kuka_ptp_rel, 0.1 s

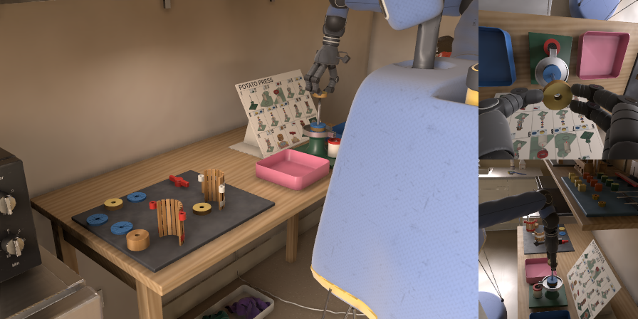R joints 146 61 -134 108 -82 30 37, 670 -474 242, 5 16 -99, -7 99 15, 43, tips 0 -36 159, 15 30 159, -15 31 159. Torso joints 559. Base. Camera -376 844 645, 70 -61 -37, -66 -75 0

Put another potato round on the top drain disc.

PTP_REL {A1 -0.10, A2 0.08, A3 0.01, A4 0.08, A5 0.07, A6 -0.12, A7 0.05}
GRIP(28.2)
